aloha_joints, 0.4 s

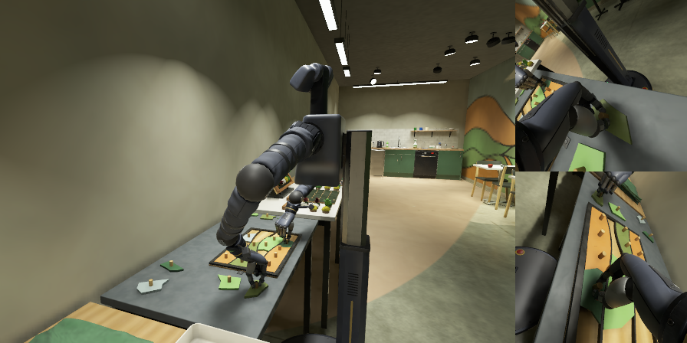R joints 8 56 -76 126 15 -36 9, 204 -105 831, 0 0 -100, 35 94 0, 2, tips 15 34 124, 16 58 126, 7 44 65, -10 43 57, -22 41 52. L joints 26 74 -80 109 97 -54 -112, 203 306 827, 0 0 -100, 64 77 0, 2, tips 15 -33 124, 16 -57 125, 6 -43 72, -9 -40 64, -21 -39 58. Torso joints 833. Base. Camera -122 1165 1354, 35 -93 -14, -94 -35 0
[0.448, 1.285, -1.396, 1.894, 1.699, -0.937, -1.956, 0.03, 0.015, -0.033, 0.124, 0.016, -0.057, 0.125, 0.006, -0.043, 0.072, -0.009, -0.040, 0.064, -0.021, -0.039, 0.058, 0.139, 0.977, -1.326, 2.195, 0.256, -0.630, 0.161, 0.02, 0.015, 0.034, 0.124, 0.016, 0.058, 0.126, 0.007, 0.044, 0.065, -0.010, 0.043, 0.057, -0.022, 0.041, 0.052, 0.833, 0.000, 0.000, 0.000]

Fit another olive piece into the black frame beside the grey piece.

[0.454, 1.305, -1.389, 1.927, 1.699, -0.945, -1.938, 0.00, 0.016, -0.042, 0.122, 0.018, -0.048, 0.123, 0.006, -0.043, 0.069, -0.009, -0.040, 0.060, -0.021, -0.039, 0.055, 0.145, 0.976, -1.329, 2.196, 0.267, -0.635, 0.159, 0.00, 0.016, 0.034, 0.124, 0.016, 0.057, 0.126, 0.006, 0.044, 0.065, -0.011, 0.043, 0.057, -0.021, 0.041, 0.052, 0.833, 0.000, 0.000, 0.000]
